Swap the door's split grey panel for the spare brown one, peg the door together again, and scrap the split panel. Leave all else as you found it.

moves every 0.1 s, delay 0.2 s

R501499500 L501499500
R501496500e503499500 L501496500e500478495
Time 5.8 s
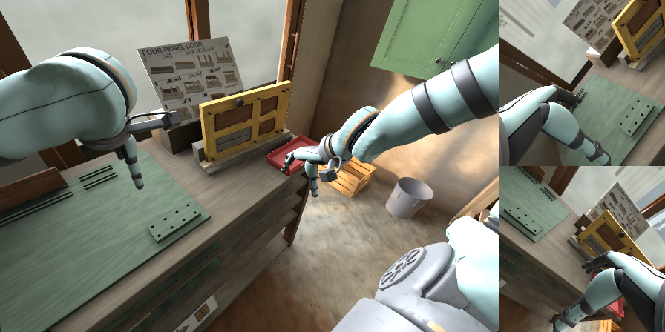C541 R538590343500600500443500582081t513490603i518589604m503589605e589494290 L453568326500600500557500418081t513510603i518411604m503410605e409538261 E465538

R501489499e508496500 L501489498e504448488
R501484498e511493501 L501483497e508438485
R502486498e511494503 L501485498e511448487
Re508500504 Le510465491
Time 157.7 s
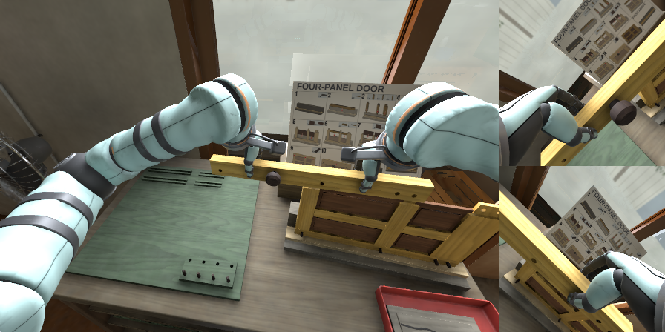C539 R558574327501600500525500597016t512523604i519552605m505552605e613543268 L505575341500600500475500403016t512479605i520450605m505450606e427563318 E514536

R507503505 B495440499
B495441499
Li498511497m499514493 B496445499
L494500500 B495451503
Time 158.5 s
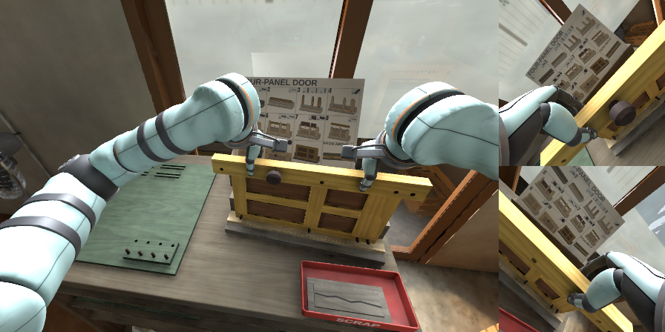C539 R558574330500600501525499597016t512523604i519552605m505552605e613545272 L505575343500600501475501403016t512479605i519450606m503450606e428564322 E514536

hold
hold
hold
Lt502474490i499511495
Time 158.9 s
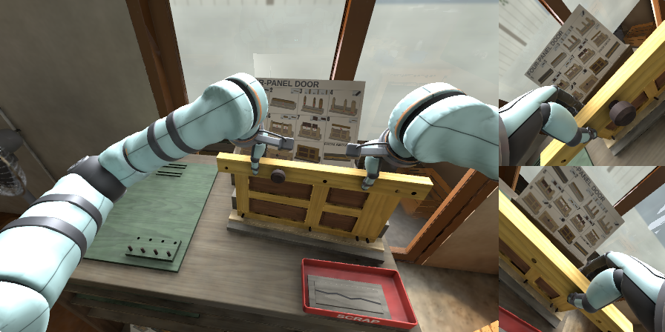C539 R561575331500600500525500597016t512523604i519552605m505552605e618546270 L508576345500600500475500403016t512479605i519450606m502450606e436565321 E514536

hold
hold
hold
hold
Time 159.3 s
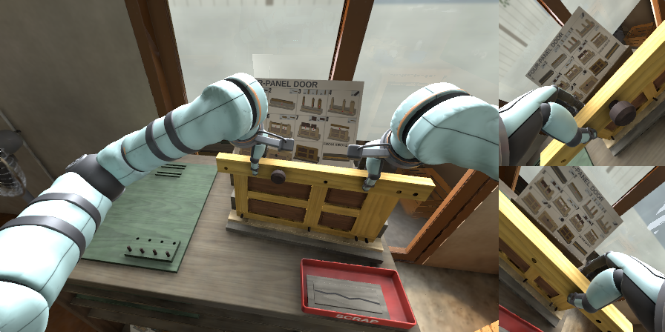C539 R561575331500600501525499597016t512523604i519552605m505552605e618546271 L508575344500600501475501403016t512479605i520450605m502450606e435565323 E514536

R504499510503500499500 L504499510503500499500
R507499518507500499500 L508498518507500499500
R509500524510501499500 L509499525510500499500
R511501528512501498500 L510500529512501498500
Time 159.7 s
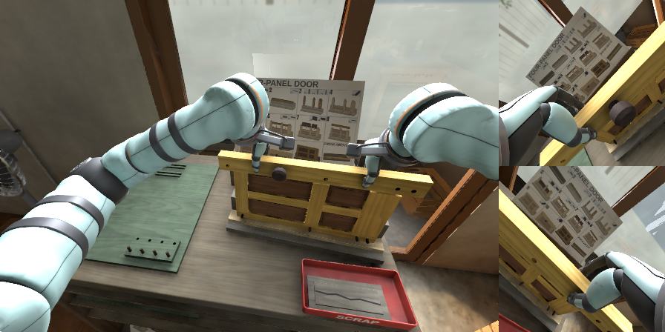C539 R562575334501600503525497597016t512523604i519552605m505552605e618547270 L509575348501600503475503403016t511479604i520450605m502450606e436566322 E514536

R509504524512500497500 L509503525512501497500
R506506516512500497500 L506505517512500497500
R503509507511500498500 L502509507511500498500e499519494
R500510500509500498500 L500510500509500498500
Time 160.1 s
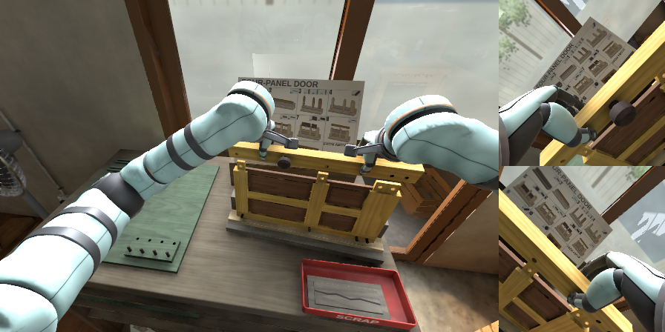C539 R566577346504598519525481595016t512523604i519552605m505552605e617554271 L513577360504598519474519405016t511479604i520450605m502450606e441574321 E514536

R499506498506500498500 L499505497506500498500
L499500498
hold
Lt502474491m502514492
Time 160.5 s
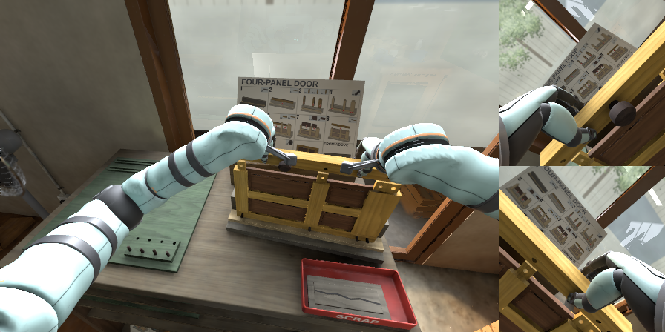C539 R567580347507595530524470592016t512523604i519552605m505552605e618559270 L514580361506595530475530408016t511479604i520450605m502450606e440580319 E514536

hold
hold
hold
R498498498 L501496497
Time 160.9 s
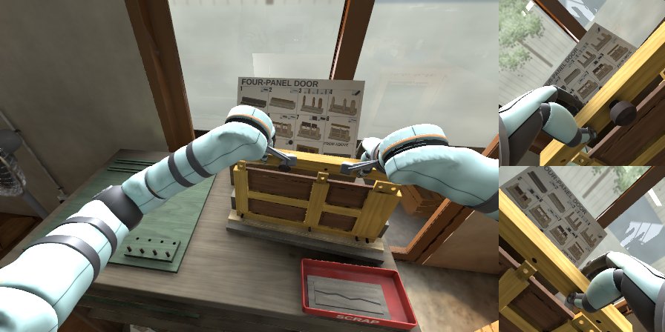C539 R567581347507595530524470592016t512523604i519552605m505552605e618559270 L514580362506595530475530408016t512479605i521450605m506450605e440581318 E514536

R497498498 L502496497
hold
hold
R497502498501500499500 L500503496501500499500
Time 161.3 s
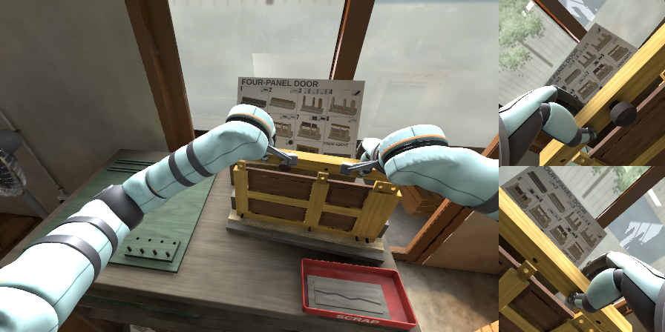C539 R567580347507595530524470592016t512523604i519552605m505552605e618559270 L514579361506595530475530408016t512479605i521450605m506450605e440580319 E514536

R496505496502500499500 L499508495502501498500
R496505497502500499500 L499508496
R497504498 L500504497
R497503499 L501503498
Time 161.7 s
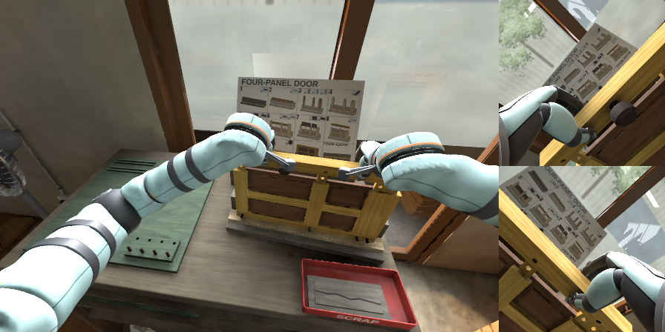C539 R566582347508595531524468591016t511523604i519552605m505552605e618561270 L514582361508595531475532409016t512479605i521450605m506451605e439582318 E514536

R498502499 L502503499
R499501501 L502501500
R499499503 L502498502
R499498504 L502497503
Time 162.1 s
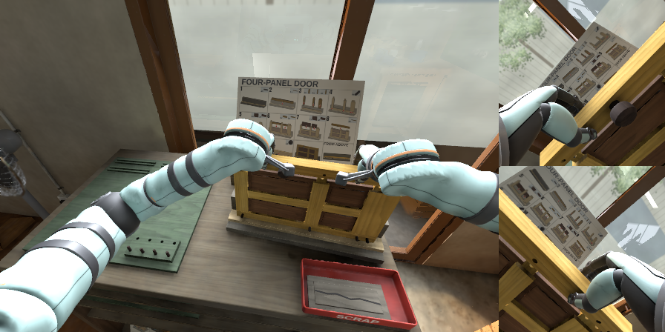C539 R566584347509594532524467591016t511523604i519552605m505552605e618562269 L514584361508595531475532409016t512479605i521450605m506451605e438584317 E514536

R499498505499499500500 L502498503499500500500
R499498505494499502500 L502499503494500501500
R499498504489500503500 L503498503489500502500t503474491m499513493
R499498503487500503500 L503498503487501503500
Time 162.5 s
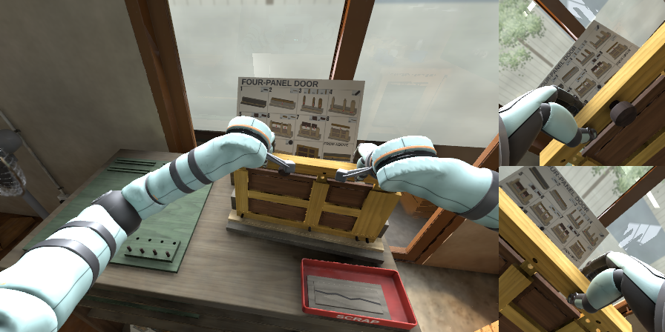C539 R567585349508595530524469592016t511523604i519552605m505552605e618562270 L514584363507595530475530408016t512479605i521450605m506451605e439583317 E514536

R499498503486500504500 L503499502486501503500
R499498502486500504500 L502499501486500503500
R498499501487499504500 L501499500487500503500
R497500499492499503500 L501500497492501502500
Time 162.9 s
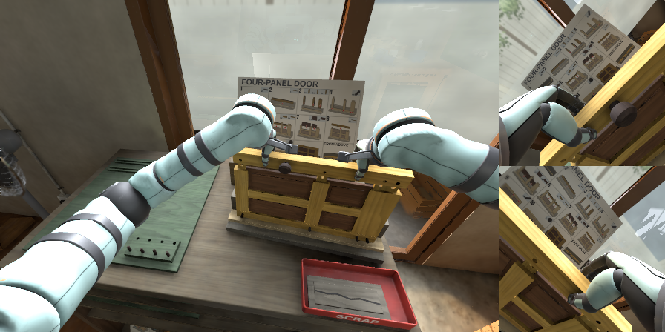C539 R567585350503599510526490596016t511523604i519552605m505552605e615559273 L515585364502599510474510404016t512479605i521450605m508451605e443579319 E514536

R497500497 L501501496
R497502497500500500500 L501503496
R497504498 L501504497
L501502497t504474491
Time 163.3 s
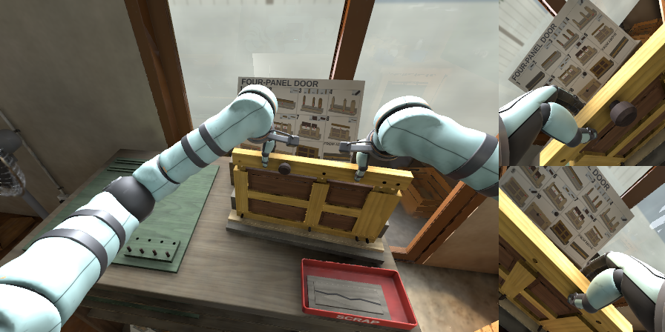C539 R567586350500600500525500597016t511523604i519552605m505552605e613557275 L514586364499600500474500403016t512479605i521450605m508451605e446576320 E514536

R498500499
hold
hold
R498500499t505523492m500489496 L501501498
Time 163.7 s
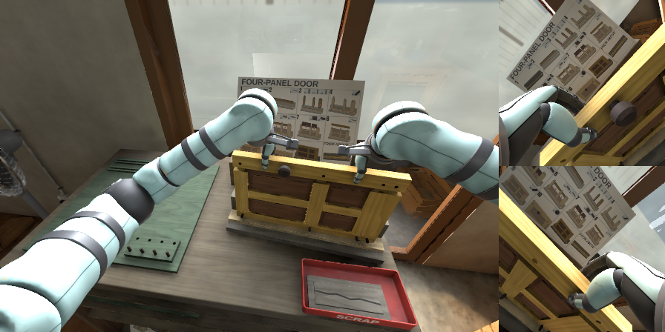C539 R567588350500600500526500597016t511523604i519552605m505552605e613558275 L514588364499600501474500403016t512479605i521450605m508451605e445578320 E514536

R497502499 L501504498499500499500
R497504499499500500500 L502505498
R498504499 L502504498
R498503499 L501503498t505473491m497514493
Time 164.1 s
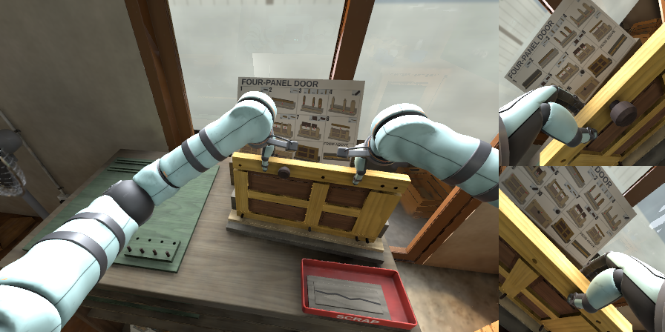C539 R567589350501600500526500597016t512523604i519552605m505552605e613558275 L514589364500600500474500403016t512479605i521450605m508451605e445578320 E514536

R497502499 L501501498
hold
hold
L502500498t502486497i499505499m498507497
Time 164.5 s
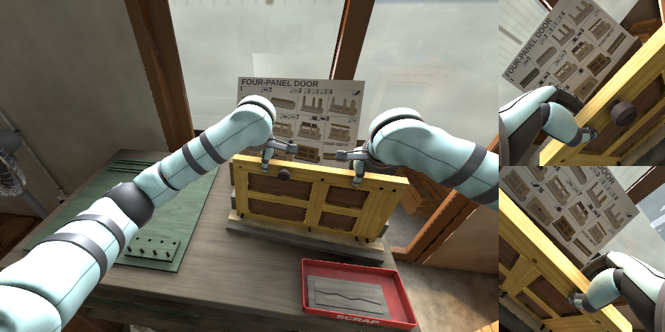C539 R567591350501600499526501597016t512523604i519552605m505552605e613560275 L514591364500600500474500403016t513479605i521450605m508451605e445580319 E514536

L502500498500500500500t500500499i500501500m500501500
Lt500501500i500499500m500499500
Lt501501500i500498500m501498500
Lt501501500i500497500m500498500
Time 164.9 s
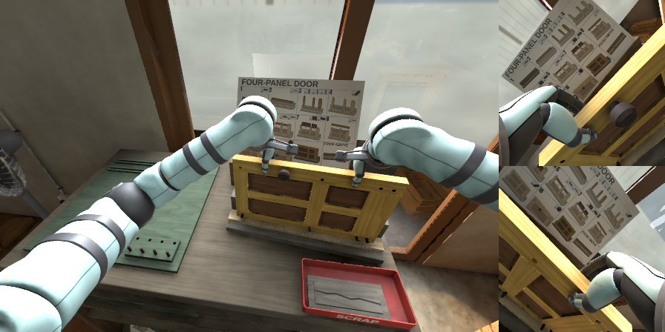C539 R567591350501600499526500597016t512523604i519552605m505552605e613560275 L515591364500600500474500403019t512481605i521450605m508450605e445580319 E514536

L499496499t501502500i500497500m500497500
L498486499t500506500i500491500m500489500
L498475499t500504500i500490500m499489500
L499466498500499500500t500501500m498492500
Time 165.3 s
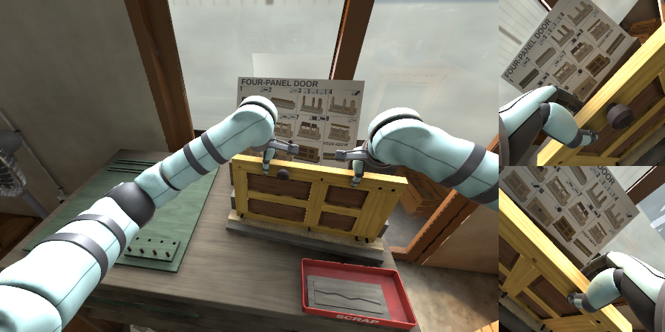C539 R567591350501600499526501597016t512523604i519552605m505552605e613560275 L515591364500600500474500403024t513483605i521446605m508447605e445579319 E514536

L499462498500497500500i499496500
L494466497500495500500
L487475494500495500500t500499500m499500500
Ri499489497m499489495 L478486490500496500500
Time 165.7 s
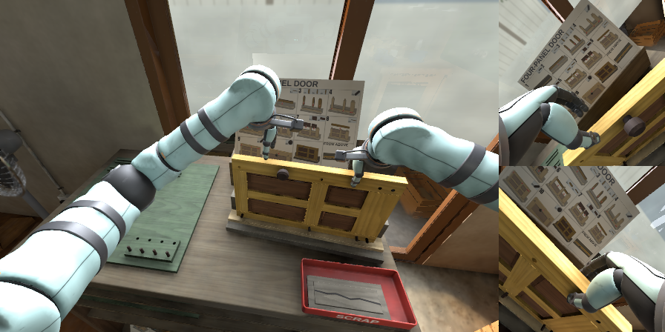C539 R567591350500600499526501597016t512523604i519552605m505552605e613560275 L514576364500600500477500403036t513486605i520437605m506437605e447571322 E514536

L469494486500496500500
L457497481500495500500
L448499477499494500500e449494490
L443499474499493500500e445493484
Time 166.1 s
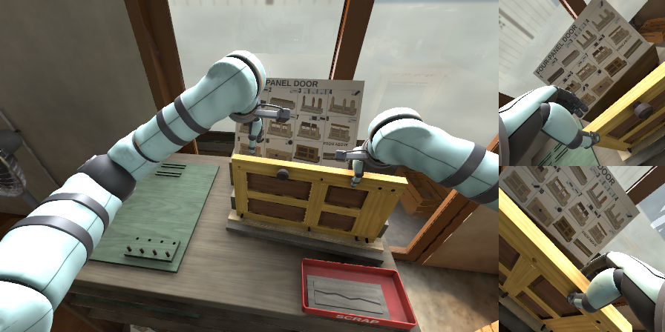C539 R567591350500600499526501597016t512523604i519552606m504552605e613559275 L504571359500600501484501401036t513485605i520437605m506437606e439565323 E514536

L442499473499493500500e444490479
L442499473499494501500e444489473
L442500474499493501500e446490467
L442500474498493500500e447492460
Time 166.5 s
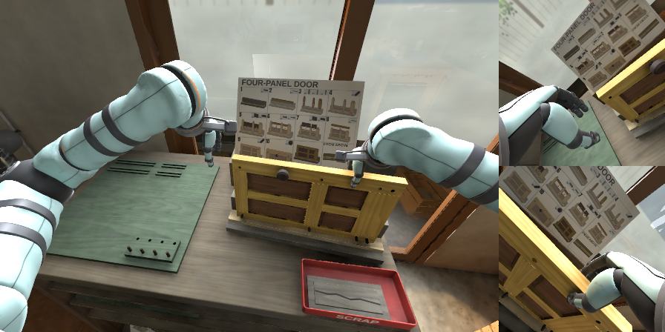C539 R567591350500600499525501597016t512523604i519552606m504552605e613560275 L479572348501600501494501400035t513485605i520437605m505437606e415562316 E514536

L444503474498493501500e452495456
L448516476499493501500e460509453
L456531480499494501500
L471545487499496501500
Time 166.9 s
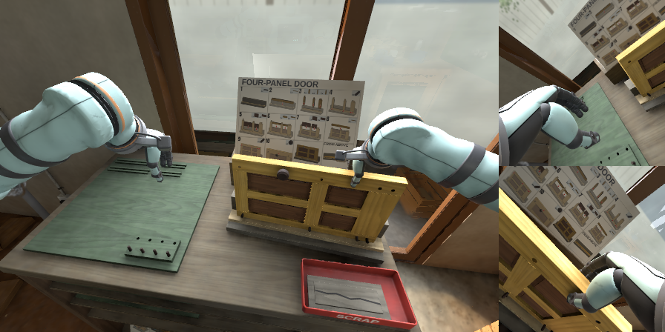C539 R567591350500600499525501597016t512523604i519552606m504552605e613560275 L455573337501600501504501400035t513485605i520437605m505437606e392559299 E514536

L486556493499497501500e499555474
L495561497500497501500e510564477
L499562499500497501500e515563473
L501562498
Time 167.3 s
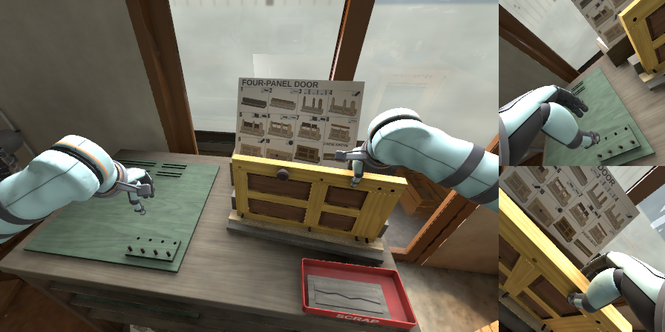C539 R567591351501600499525500597016t512523604i519552606m504552605e613560276 L445595333501600500510500400035t513485605i520437605m505437606e384577282 E514536

L501562498500498501500
L500559498
Rt503523492i499489496 L500553498501499500500
L500541499
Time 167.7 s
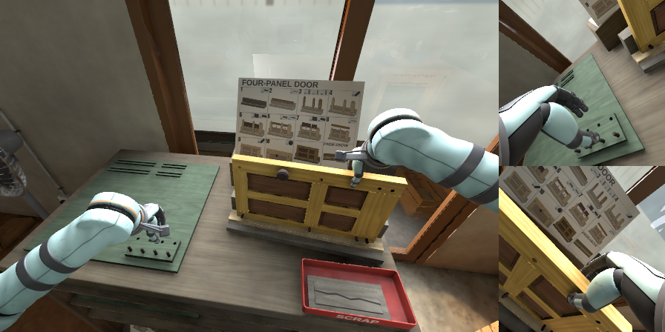C539 R567591350500600499525501597016t512523604i519552606m504552605e613560276 L445622333500600499513499401035t513485605i520437605m505437606e390600269 E514536

L500527499
L499513499
hold
L500500499
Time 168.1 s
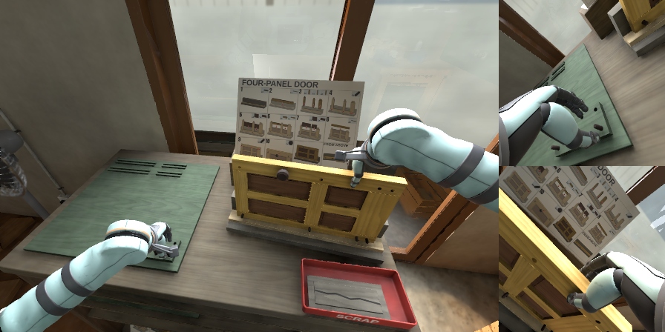C539 R567591351500600499526501597016t512523604i520551606m504552605e613560276 L445637333500600500514500401035t513485605i520437605m505437606e393607261 E514536

hold
L500500499t500497500i500503500m500503500
L499505499t500494500i500505500m500506500
L499511500i500505500
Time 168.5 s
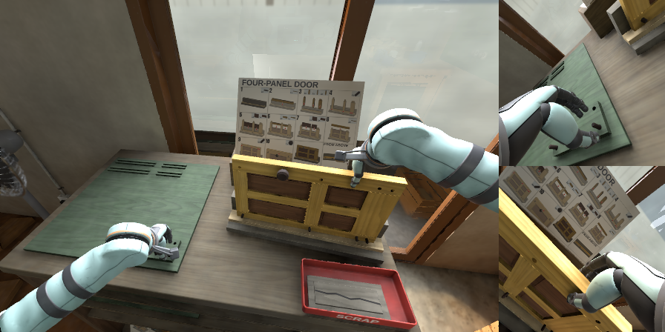C539 R567591351500600499526501597016t512523604i520551606m504552605e613560276 L444638333500600500514500401035t513485605i520437605m505437606e393607260 E514536

L500511500t500495500i500505500m500506500
L500509499t500495500i500505500m500506500
Lt500495500i500505500m500506500
L500500499t500495500i500505500m500506500
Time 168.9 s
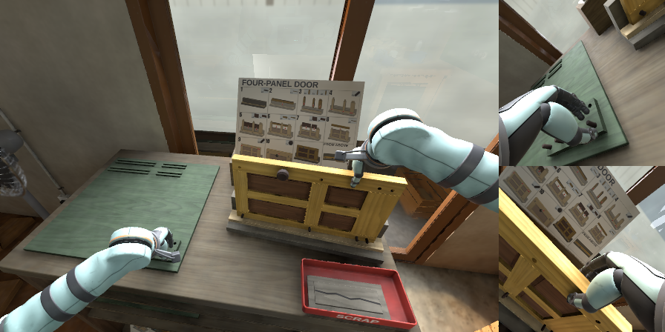C539 R567591351500600499526501597016t512523604i520551606m504552605e613560276 L444643333500600500514500401022t513478605i520443605m505444606e393608259 E514536

Lt500495500i500505500m500506500
Lt500495500i500505500m500506500
Lt500495500i500506500m500506500
Lt500495500i500506500m500506500
